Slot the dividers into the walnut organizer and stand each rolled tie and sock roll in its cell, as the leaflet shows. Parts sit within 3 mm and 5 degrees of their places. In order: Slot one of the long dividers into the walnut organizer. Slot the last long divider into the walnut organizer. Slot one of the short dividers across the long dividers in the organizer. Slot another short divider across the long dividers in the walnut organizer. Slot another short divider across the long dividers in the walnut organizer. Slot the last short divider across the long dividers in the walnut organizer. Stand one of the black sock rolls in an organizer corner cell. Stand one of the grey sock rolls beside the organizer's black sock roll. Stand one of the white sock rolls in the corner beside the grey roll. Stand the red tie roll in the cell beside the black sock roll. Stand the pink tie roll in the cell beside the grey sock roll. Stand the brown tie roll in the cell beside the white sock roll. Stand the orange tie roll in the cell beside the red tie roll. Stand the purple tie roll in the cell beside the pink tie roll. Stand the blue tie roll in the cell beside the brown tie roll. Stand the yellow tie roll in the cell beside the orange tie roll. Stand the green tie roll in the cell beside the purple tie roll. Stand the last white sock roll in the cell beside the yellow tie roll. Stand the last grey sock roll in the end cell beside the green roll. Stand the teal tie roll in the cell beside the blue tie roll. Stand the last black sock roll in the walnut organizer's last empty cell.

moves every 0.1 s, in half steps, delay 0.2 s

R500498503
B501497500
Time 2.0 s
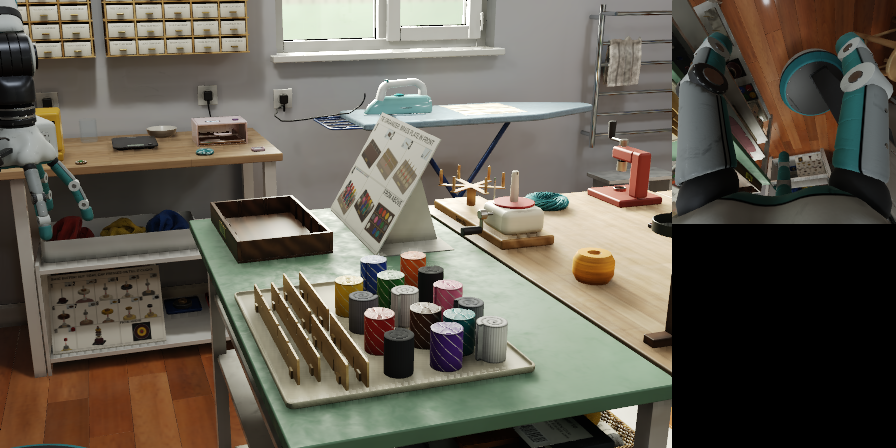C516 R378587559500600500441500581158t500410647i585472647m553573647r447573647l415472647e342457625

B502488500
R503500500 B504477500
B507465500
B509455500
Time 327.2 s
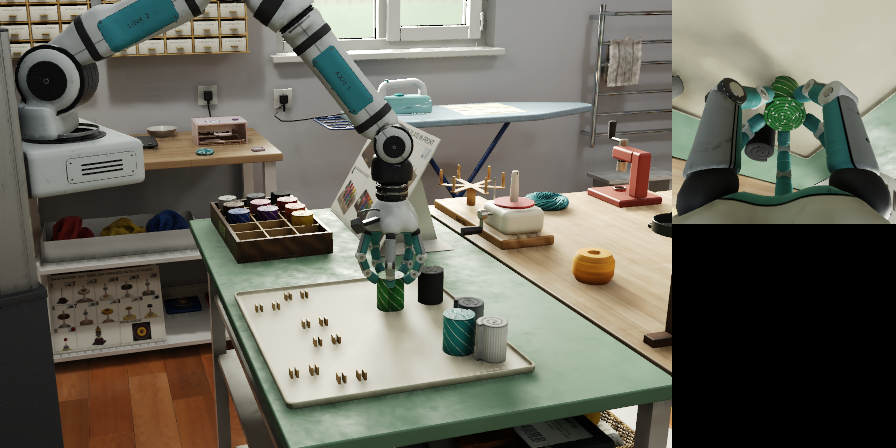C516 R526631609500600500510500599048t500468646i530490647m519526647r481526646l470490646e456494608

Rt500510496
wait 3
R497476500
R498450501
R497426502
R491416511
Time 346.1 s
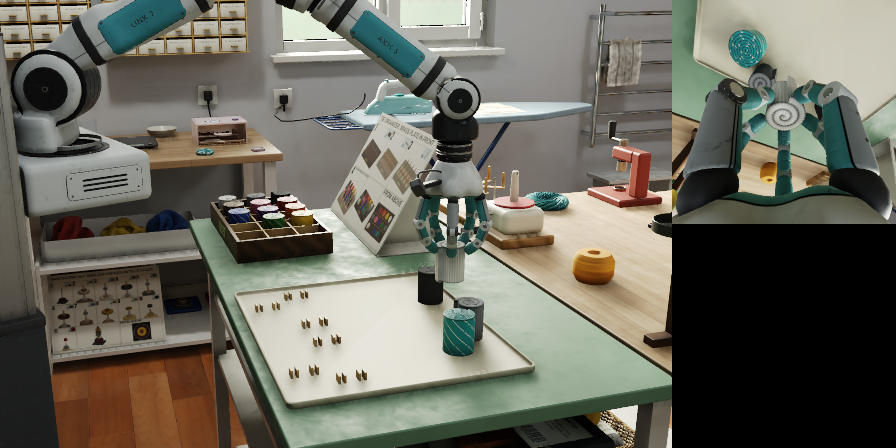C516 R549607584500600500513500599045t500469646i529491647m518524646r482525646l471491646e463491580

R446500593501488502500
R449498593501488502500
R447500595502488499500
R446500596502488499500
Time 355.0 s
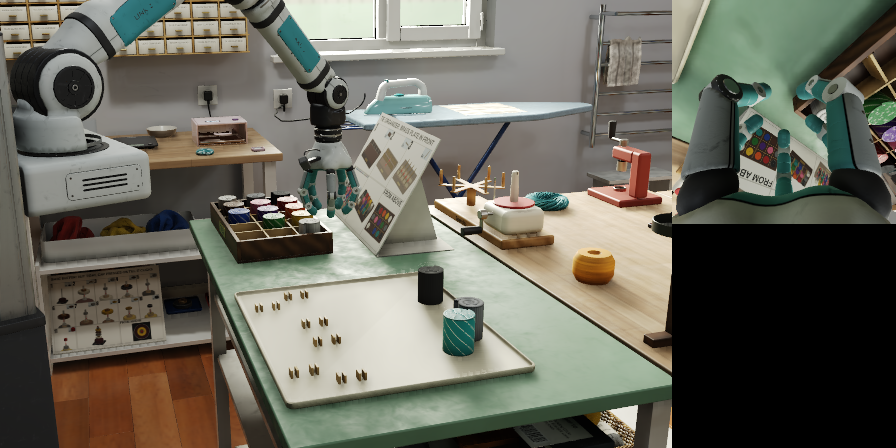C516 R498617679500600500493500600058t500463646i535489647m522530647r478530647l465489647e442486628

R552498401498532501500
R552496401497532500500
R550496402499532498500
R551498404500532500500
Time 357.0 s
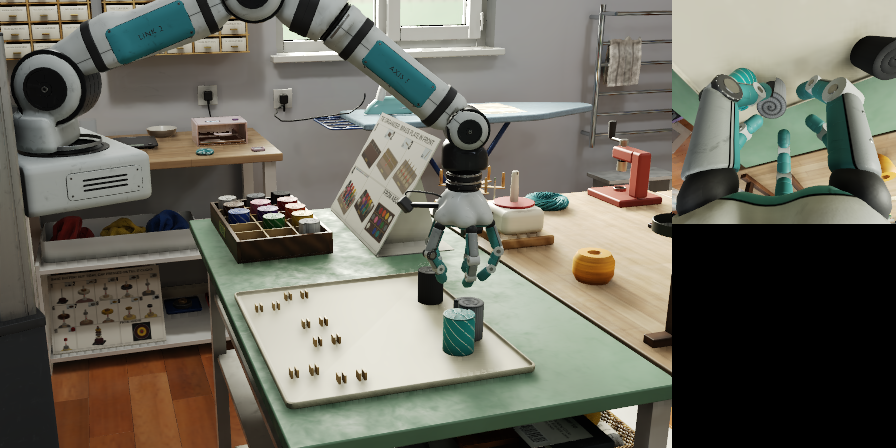C516 R555620579500600500589500546058t500463646i535489647m522530647r478530647l465489647e469502579

hold
hold
R497498502
hold
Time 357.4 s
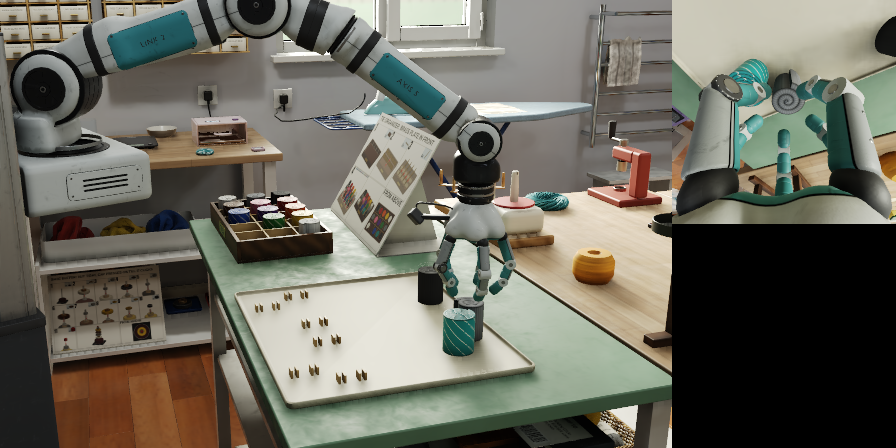C516 R558623573500600500590500545058t500463646i535489647m522530647r478530647l465489647e471506576

hold
R497498502
R496498505
hold
hold
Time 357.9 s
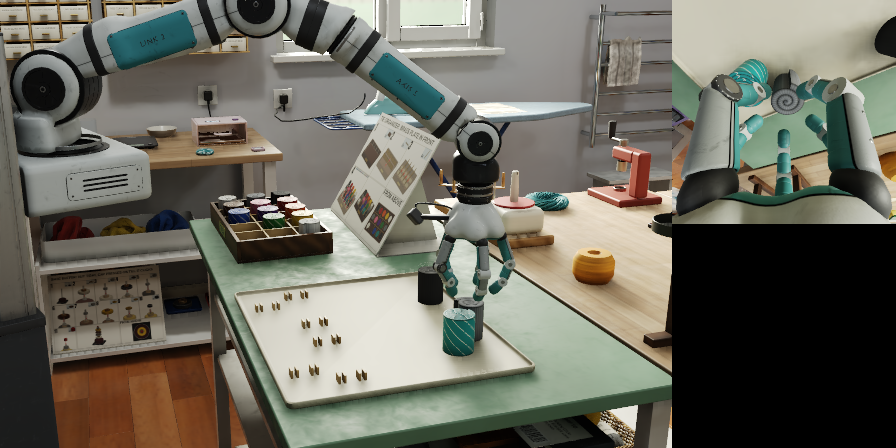C516 R558623573500600500589500545058t500463646i535489647m522530647r478530647l465489647e471506576

R497496500
hold
R497500500
R498504501
R498508501
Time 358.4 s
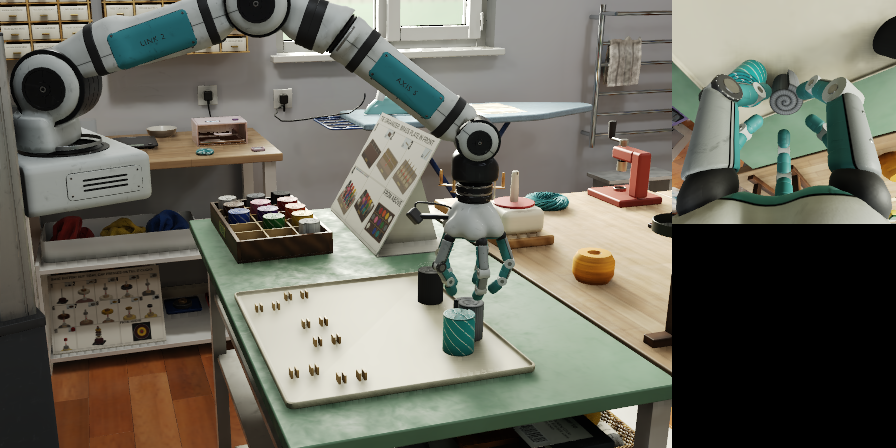C516 R558623574500600500589500545058t500463646i535489647m522530647r478530647l465489647e471506576

R498510504500498500500
R497510502
R498510501
R497508500
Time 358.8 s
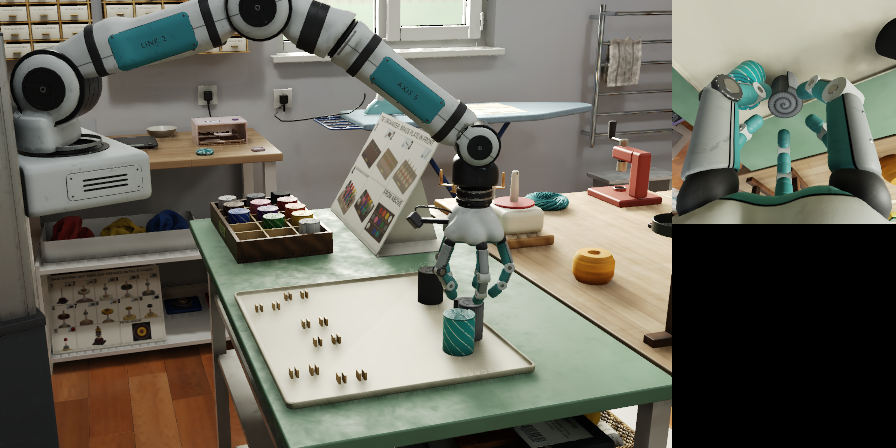C516 R558625574500600500589500545058t500463646i535489647m522530647r478530647l465489647e471507576

R497508500
R498508501
R498510501
R497510502
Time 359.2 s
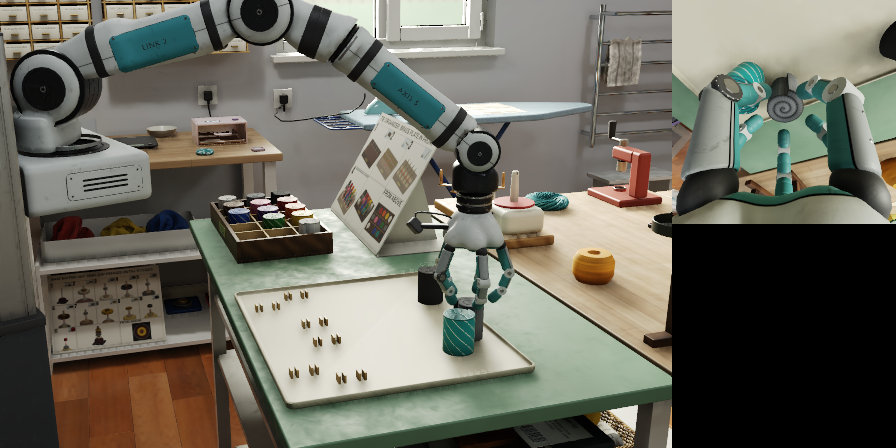C516 R558628574500600500589500545058t500463646i535489647m522530647r478530647l465489647e472509577

R496510501
R497508500
R497504500
hold
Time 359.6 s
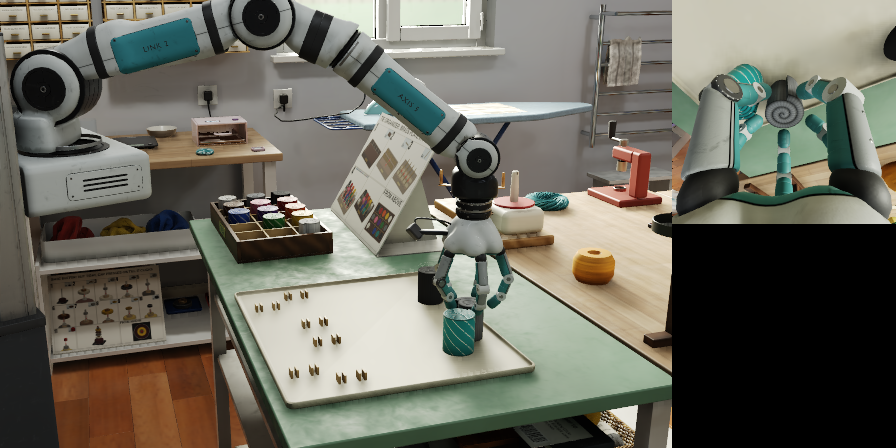C516 R558630574500600500589500545058t500463646i535489647m522530647r478530647l465489647e472511577

R498498501
hold
Ri499500500r501500500l501500500
Rt500503500i495502500m498497500r503497500l505501500
Rt500507500i492503500m495494500r505494500l508502500
Rt500510500i494502500m494492500r506492500l510503500
Rt500507500i494502499m497496500r503495500l501500499
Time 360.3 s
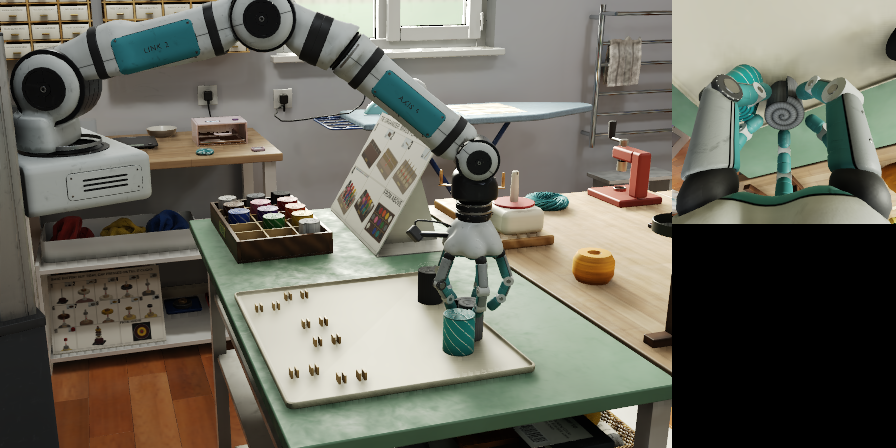C516 R558631574500600500589500545057t500464646i533489647m522529647r479529647l466489647e473511577

Rt500501499i495501498m499498499r501497499l504501498
Rt500505497i489503495m495493496r505492495l510503495
Rt500510495i485505493m492488494r509487493l517505493
Rt500512495i483505492m491487493r510486492l518506492
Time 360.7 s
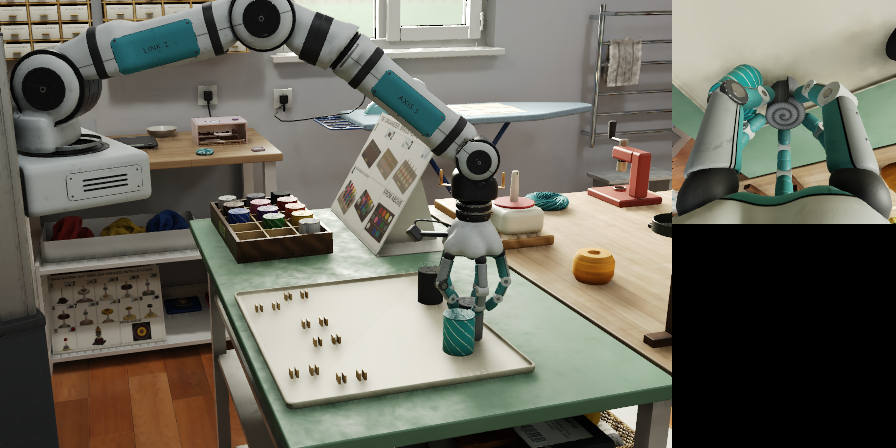C516 R558631574500600500589500545048t500468647i530491647m518525647r481526648l469490647e473511577

Rr510487493
Rl517506493
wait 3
R497476500
R497452500
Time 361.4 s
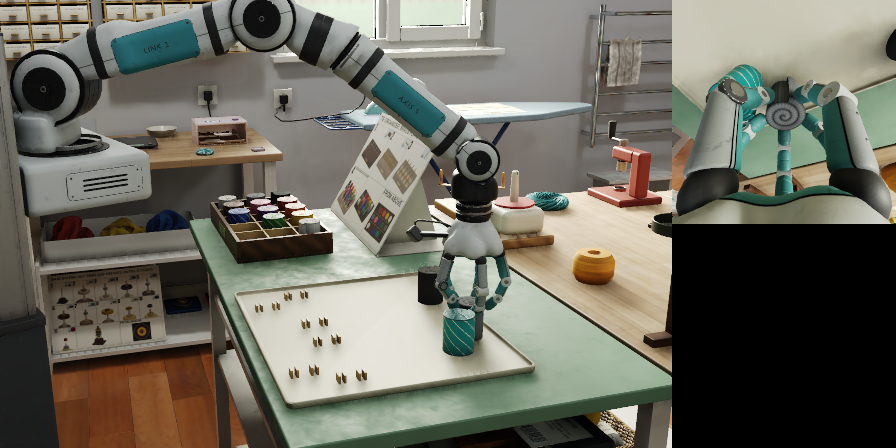C516 R558631574500600500589500545045t500469646i529491647m518524646r482525646l471490647e473511577

R495428504
R488418511500498500500
R475420533500494500500
R457436556500490500500
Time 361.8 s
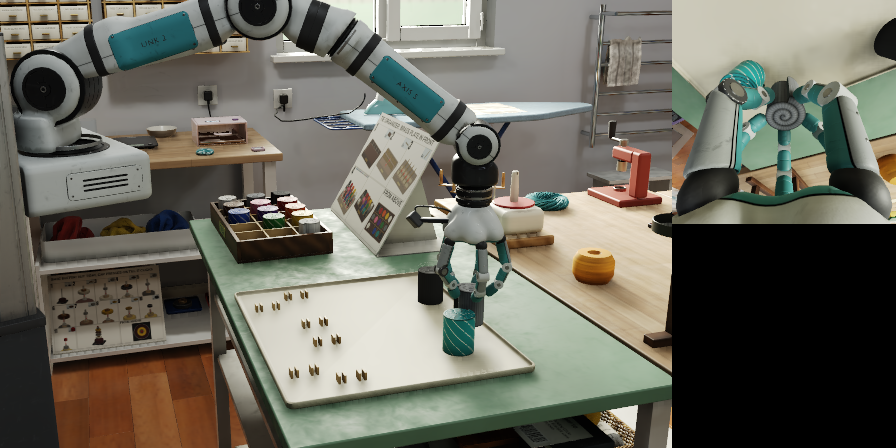C516 R558622575500600500589500545045t500469646i529491647m518524646r482525646l471491647e471505577

R443460578500482500500
R437482587498476501500
R434496590500474503500
R434498590501474502500
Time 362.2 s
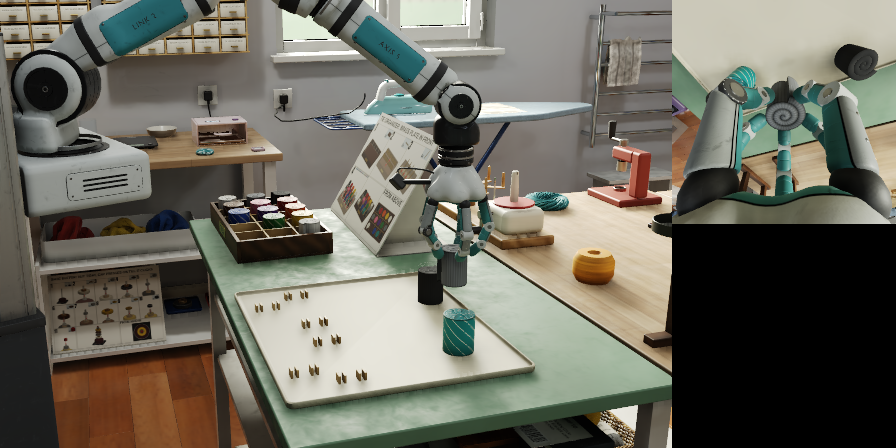C516 R549609586501600500585499553045t500469646i529491647m518524646r482525646l471491647e463491582

R436496588501474502500
R436494588500474500500
R434496590500474500500
R434496590501474502500i484506493m490488494l517504493
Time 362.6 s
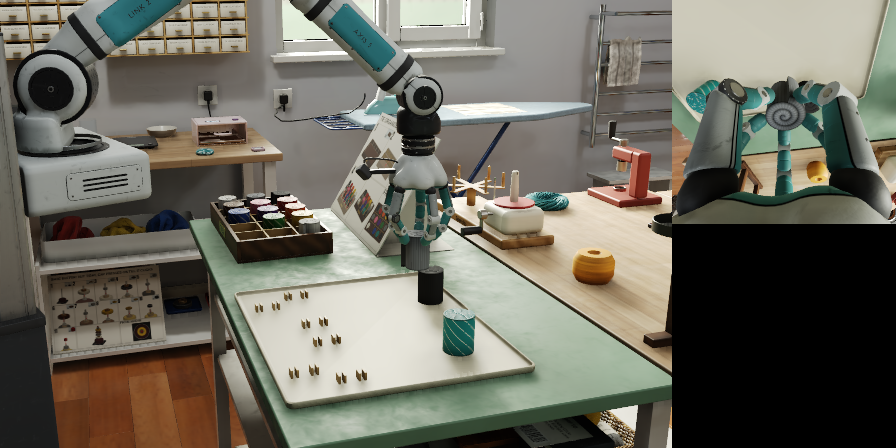C516 R535609605500600500573500568045t500469646i529491647m518524646r482525646l471491647e457482591

R436496588501474502500
R434496587501476502500
R434496587502476499500
R434498587502474499500
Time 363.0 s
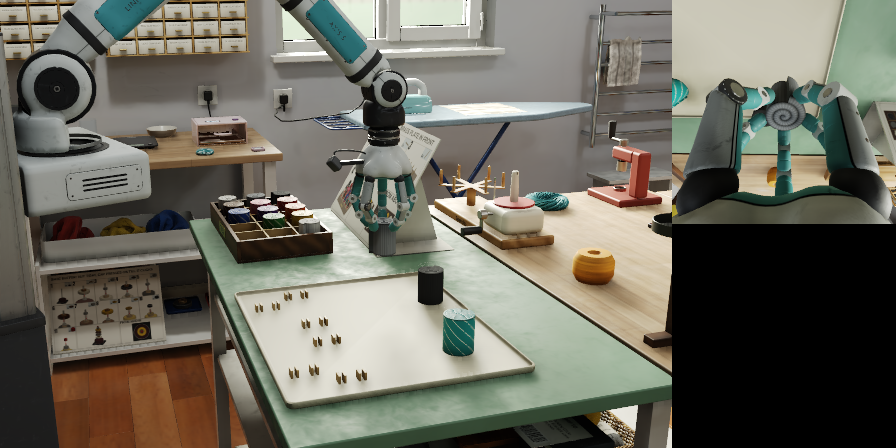C516 R521608624500600499558500581045t500469646i529491647m518525646r482525646l471490647e450477600

R434498587501474502500
R436498586501474502500
R436500586501474502500
R436500588500474500500
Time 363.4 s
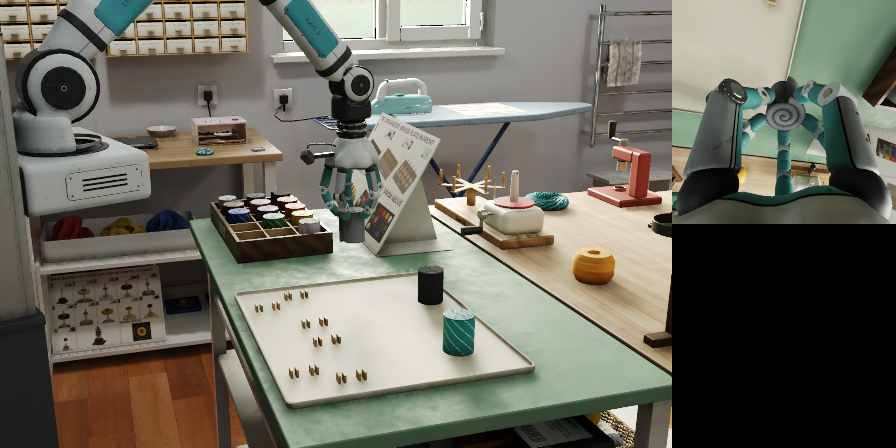C516 R507608644500600500542500591045t500469646i529491647m518525646r482525646l471490647e443474609

R436502588500474500500
R434502587501474502500
R436500586501474502500
R437500587503474500500
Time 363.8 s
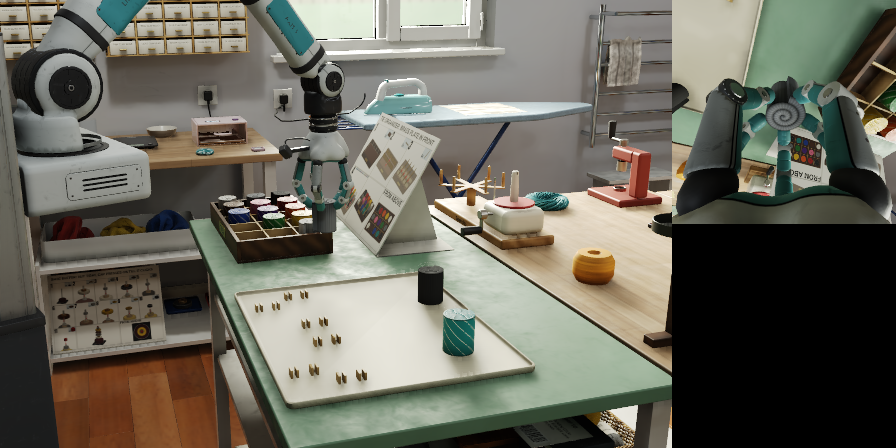C516 R493609663501600499523501597045t500469646i529491647m518525646r482525646l471490647e436474618

R436500586503474500500i483505493m491487493l516506493
R440502581501474502500
R449512569500474500500
R458524555500476500500
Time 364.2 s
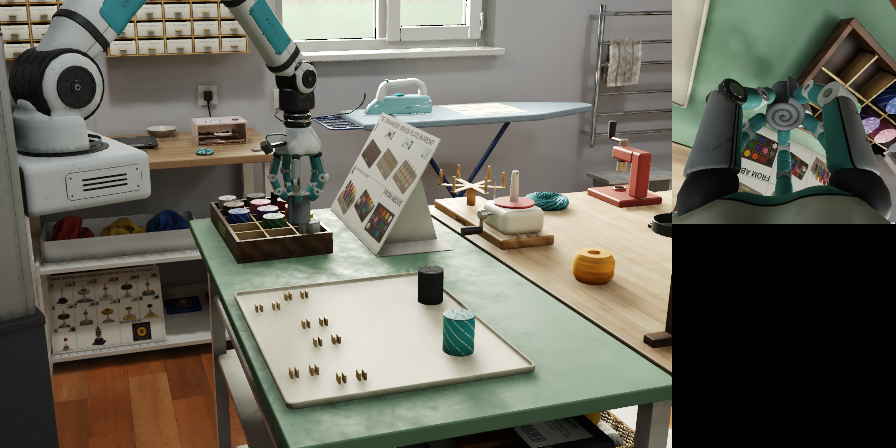C516 R479609682500600500504500600045t500469646i529491647m518525646r482525646l471490647e430475627

R471534535503482500500
R484540519503490500500
R494540505
R500536500
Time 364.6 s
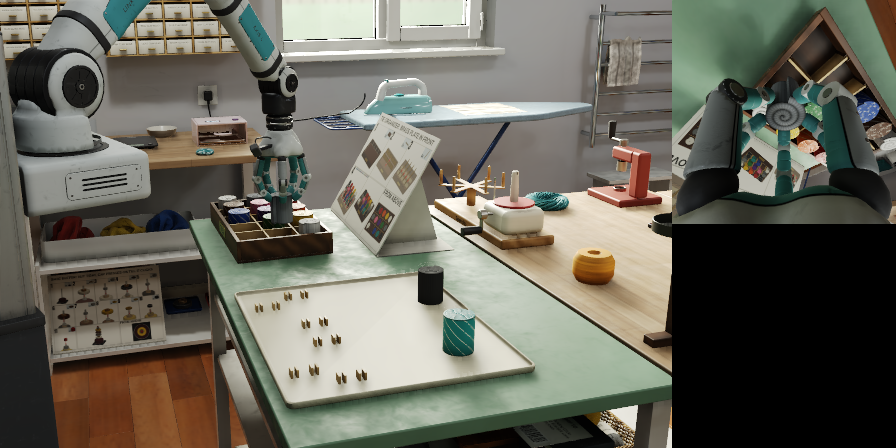C516 R469614695500600499486501599045t500469646i529491647m518524646r482525646l471490647e427480635

R500530497
R500524497
R498514497
hold
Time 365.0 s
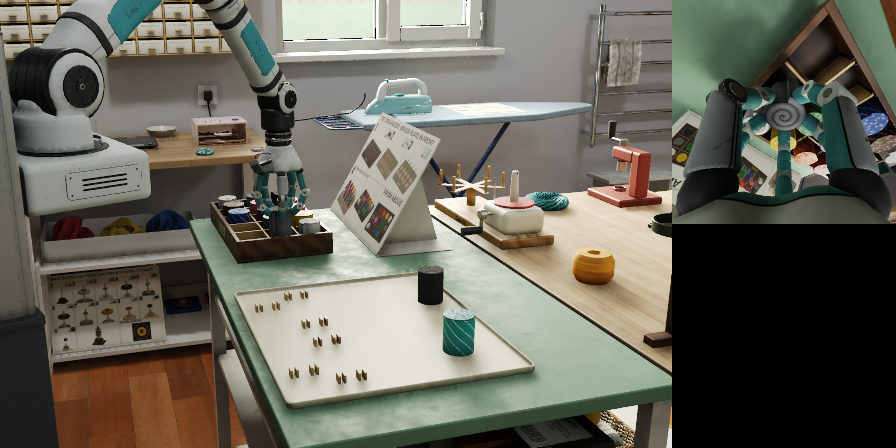C516 R469623696500600500485500599045t500469646i529491647m518524646r482525646l471490647e429485638

hold
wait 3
R502498496
hold
R501496494
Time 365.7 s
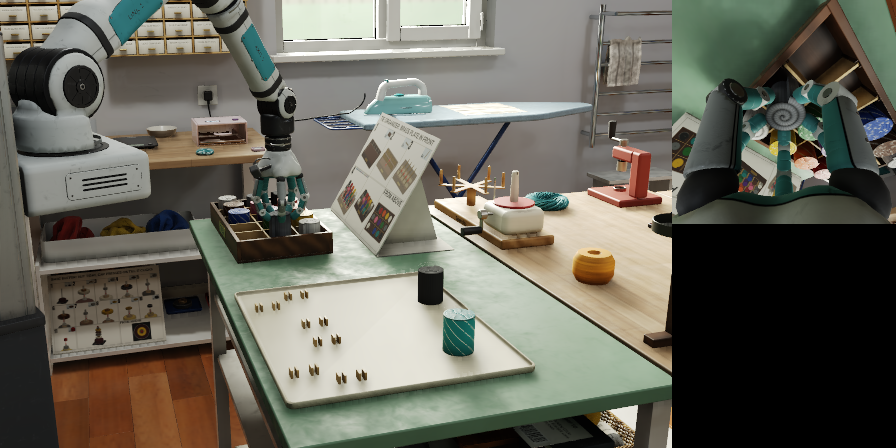C516 R468625696500600500485500599045t500469646i529491647m518524646r482525646l471490647e429487639

hold
hold
hold
R499500498
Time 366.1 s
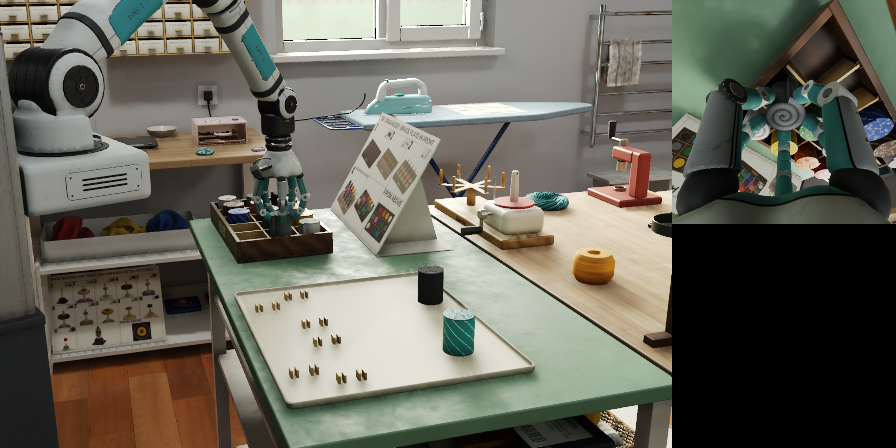C516 R469625696500600500485500599045t500469646i529491647m518524646r482525646l471490647e429486639

R499504498
R499508498
R500508497
R500508497
R499508498
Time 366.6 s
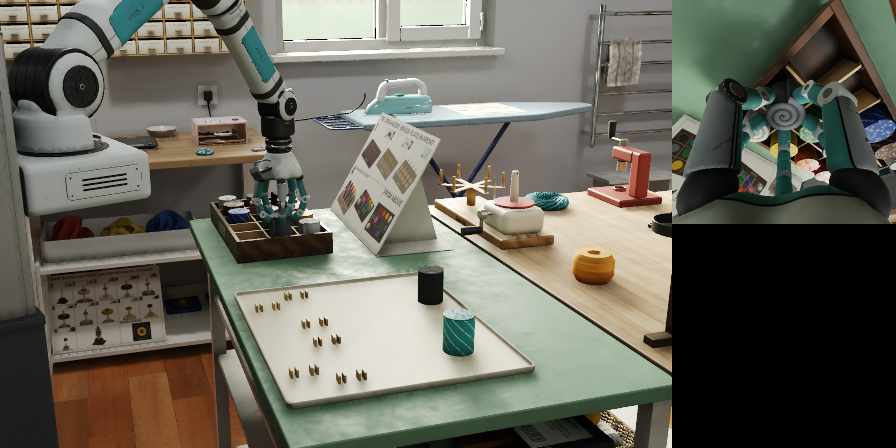C516 R469626696500600500485500599045t500469646i529491647m518524646r482525646l471490647e430487639

R498508497
R500508497
R500506497
R500506497
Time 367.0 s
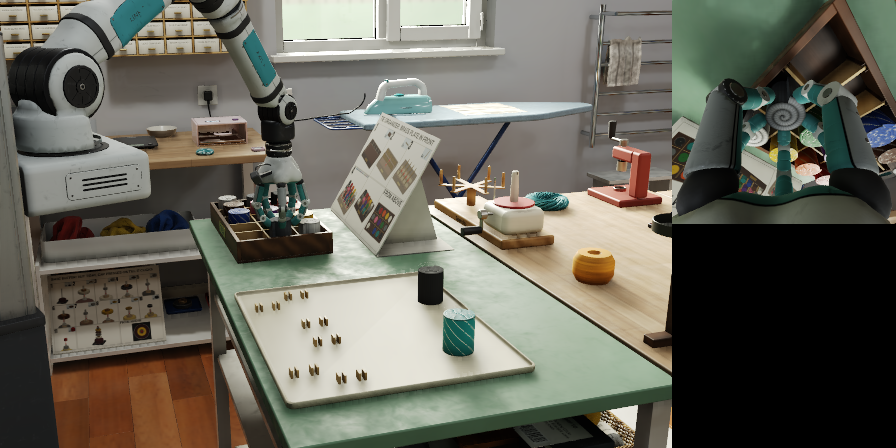C516 R469628696500600500485500599045t500469646i529491647m518524646r482525646l471490647e430489640

R499506498
R500506497
R500504497
R500502497
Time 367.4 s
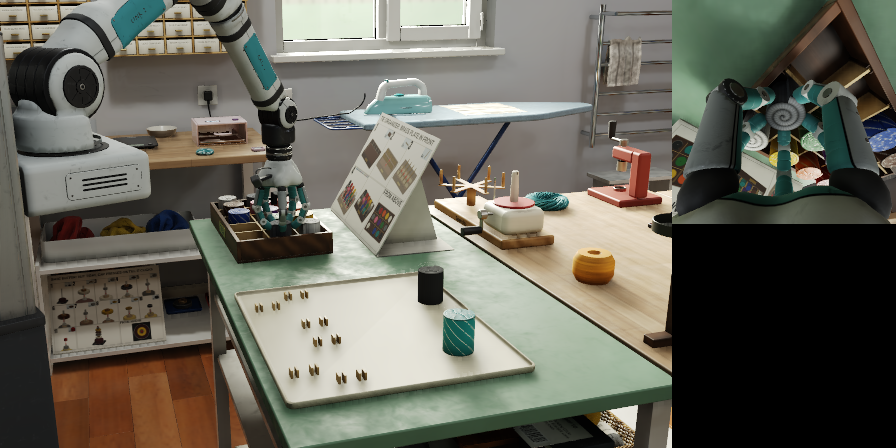C516 R469630696500600500485500599045t500469646i529491647m518524646r482525646l471490647e431490641

R499502498
R499504498
R499498498
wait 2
Ri484506493m491488494r510487493l516504494
hold
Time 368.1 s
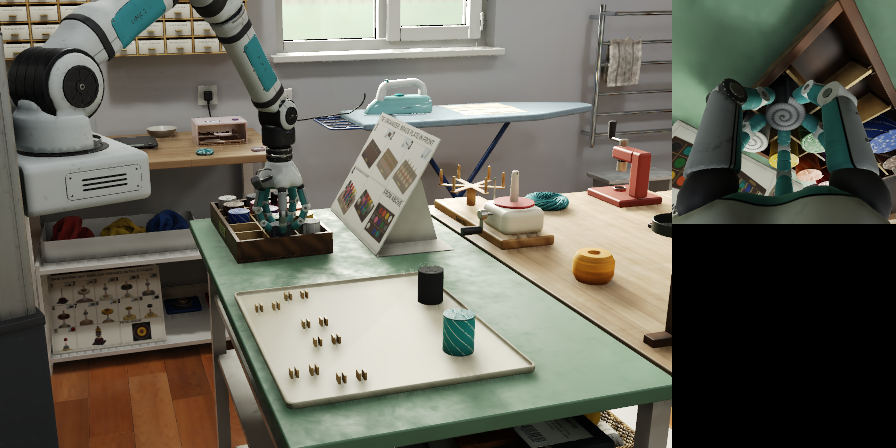C516 R469631696500600500485500599045t500469646i529491647m518524646r482525646l471490647e431491641

hold
Rt500506498i492503497m495494497r505494497l508503497
Rt500501500i499500500m500499500r501500500l500501500
Rt500499500i501500500m501500500r500501500l499500500
Rm501500500
Rt500499500i501500500m500501500r500500499
Rt500499500m500501500r499501500l499499500
Rt500496500i503499500m502503500r498503500l497499500
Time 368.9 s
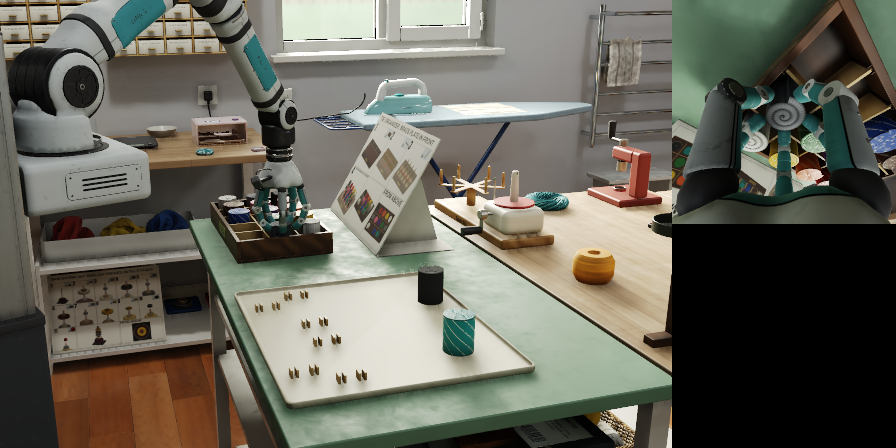C516 R469631696500600500485500599049t500467647i531490647m519526647r481527646l469490647e431491641

Rl496499500
Rt500499500i503499500
Rl499500500
Rt500501500
Rt500499500
Rt500499500i500500499
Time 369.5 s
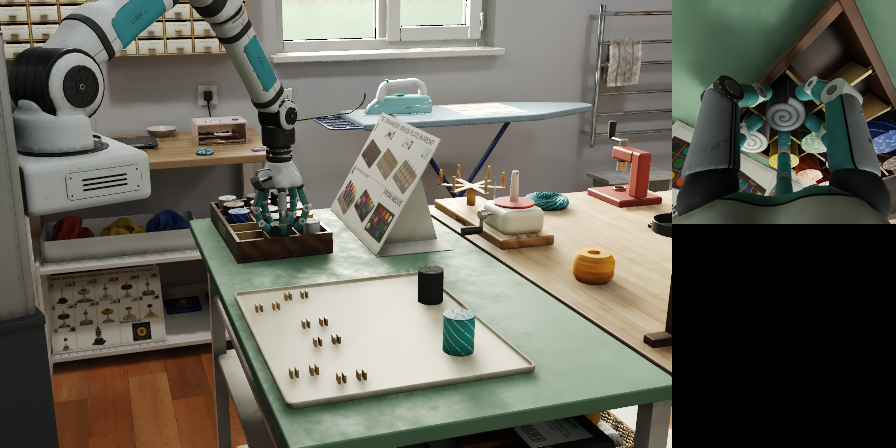C516 R469631696500600500485500599056t500464647i534489647m521529647r479529647l465489647e431491641

Rl500500499
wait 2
R499480496
R501460494
R509446481
R519446462t500498500i502499500m501502500r499501500l499500500
R536458437500506500500t500497500i503499500m502503500r498502500l497499500
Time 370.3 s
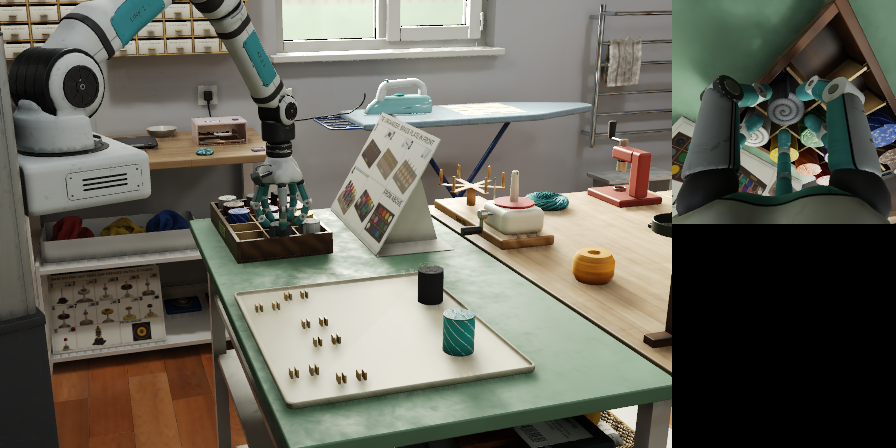C516 R469627696500600500485500599056t500464647i534489646m521529647r479529647l465489646e430488639

R546472417500512500500r498502500
R554484407498514501500
R554492404498514501500
R554496404500514500500
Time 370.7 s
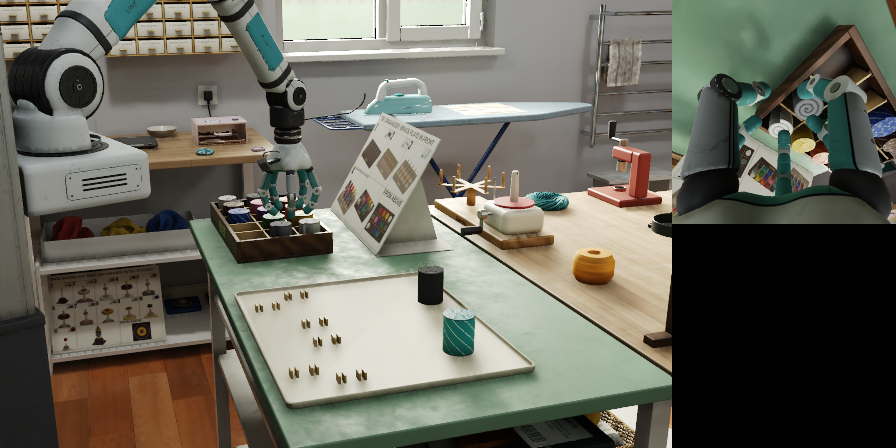C516 R476618684500600501489499599061t500461647i536488646m523531647r478531647l463488646e432480631

R554496404500514500500
R555496406499514498500
R555498406499514498500
R553498405500514500500
